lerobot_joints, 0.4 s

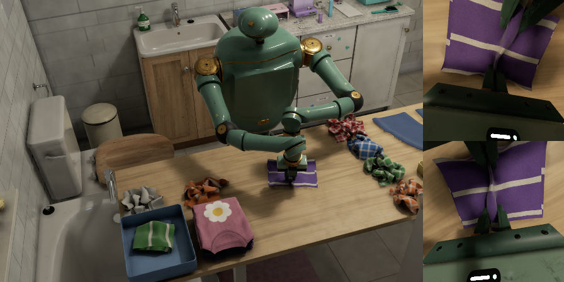R joints 75 4 -58 63 117 -136 -60, 545 -29 24, -24 7 -97, 31 95 0, 18. L joints 81 17 -84 107 97 -112 106, 462 10 20, 18 -5 -98, -30 -95 0, 3. Torso joints 238. Base. Camera 1736 -584 1243, -77 16 -62, 26 96 -7
{"right_j1.pos": 75.5, "right_j2.pos": 4.1, "right_j3.pos": -58.1, "right_j4.pos": 63.0, "right_j5.pos": 116.7, "right_j6.pos": -136.1, "right_j7.pos": -60.2, "right_grip.pos": 17, "left_j1.pos": 81.2, "left_j2.pos": 17.3, "left_j3.pos": -84.0, "left_j4.pos": 106.6, "left_j5.pos": 96.9, "left_j6.pos": -111.8, "left_j7.pos": 105.6, "left_grip.pos": 3, "t1.pos": 238.4, "forward.pos": 0.0, "left.pos": 0.0, "turn_left.pos": 0.0}

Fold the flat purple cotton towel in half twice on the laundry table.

{"right_j1.pos": 75.5, "right_j2.pos": 4.2, "right_j3.pos": -58.1, "right_j4.pos": 63.1, "right_j5.pos": 116.8, "right_j6.pos": -136.1, "right_j7.pos": -60.2, "right_grip.pos": 14, "left_j1.pos": 81.2, "left_j2.pos": 17.3, "left_j3.pos": -84.0, "left_j4.pos": 106.6, "left_j5.pos": 96.9, "left_j6.pos": -111.8, "left_j7.pos": 105.6, "left_grip.pos": 4, "t1.pos": 238.4, "forward.pos": 0.1, "left.pos": 0.0, "turn_left.pos": 0.0}
